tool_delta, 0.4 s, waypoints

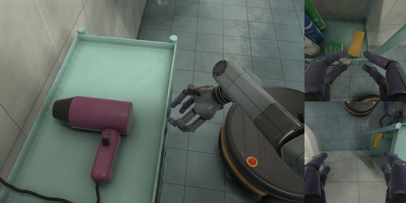R -24 414 801, 0 100 0, -15 0 -99, 151, tips 22 -87 176, 22 87 176, -22 87 176, -22 -87 176. L 84 782 514, -63 76 13, 17 -2 99, 42, tips 22 31 176, 22 -30 176, -22 -31 176, -22 30 176. Camera 1356, -1 81 59, 100 1 0

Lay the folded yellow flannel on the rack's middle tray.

R500500500500500500500 L458500444506487496518t500509500i500491500m500491500r500509500
